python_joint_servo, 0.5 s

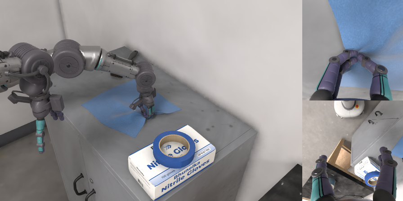R joints 151 -2 55 86 -23 -76 -32, 274 27 218, 0 0 -100, 0 100 0, 83, tips 0 -50 96, 8 49 97, -8 49 97. L joints 108 19 -2 44 -6 -60 -57, 450 335 12, 4 5 -100, -75 66 0, 0, tips 0 13 95, 8 3 95, -8 5 95. Torso joints 335. Camera 533 -398 662, -8 78 -62, 99 10 1
right.servo_j([2.642, -0.041, 0.962, 1.494, -0.395, -1.332, -0.566])
right.gripper.move(0.083)
right.move_thumb(0.000, -0.050, 0.096)
right.move_index(0.008, 0.049, 0.097)
right.move_middle(-0.008, 0.049, 0.097)
left.servo_j([1.880, 0.332, -0.041, 0.764, -0.107, -1.043, -0.998])
left.gripper.move(0.000)
left.move_thumb(0.000, 0.013, 0.095)
left.move_index(0.008, 0.003, 0.095)
left.move_middle(-0.008, 0.005, 0.095)
torso.move(0.335)

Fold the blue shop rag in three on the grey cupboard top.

left.servo_j([1.995, 0.355, -0.068, 0.868, -0.129, -1.044, -1.020])
left.move_thumb(0.000, -0.013, 0.079)
left.move_index(0.008, 0.019, 0.081)
left.move_middle(-0.008, 0.021, 0.084)
